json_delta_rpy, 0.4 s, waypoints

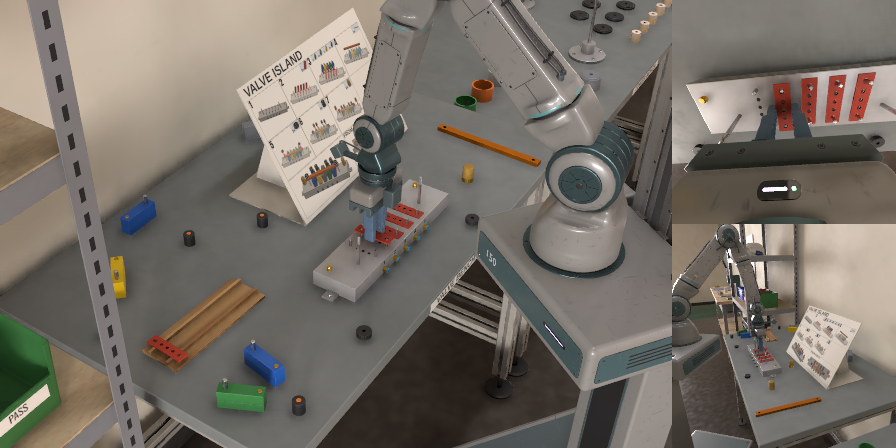R 290 -288 57, 1 0 -100, -82 -57 0, 21. Base. Camera 859 969 1148, -29 -73 -62, -93 36 0

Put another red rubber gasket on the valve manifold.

{"arm": {"position": {"x": -0.1, "y": 0.4, "z": -11.3}, "grip": 0.00}, "base": {"forward": -0.1, "left": 0.0, "turn_left": 0.0}}
